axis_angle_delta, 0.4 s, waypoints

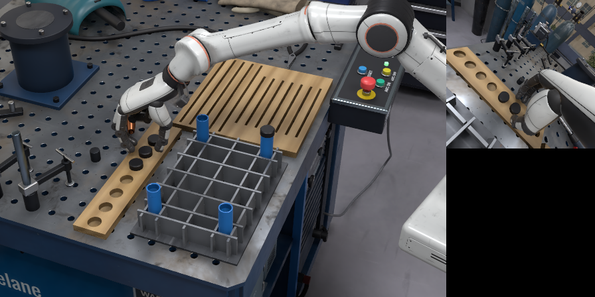R 799 325 48, -1 0 -100, 86 51 -1, 45, tips 22 33 176, 33 100 178, 9 100 178, -14 57 94, -30 56 85. Base. Camera -189 1246 1129, 49 -60 -63, -78 -63 0

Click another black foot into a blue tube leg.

position: 0.0 -0.1 -1.3; rotation: 0.70 -0.62 -0.35 0.1; gripper: 4.5; thumb: 0.0 0.0 0.0; index: 0.0 0.0 0.0; little: 0.1 0.0 0.0
base: 0.0 0.0 0.0
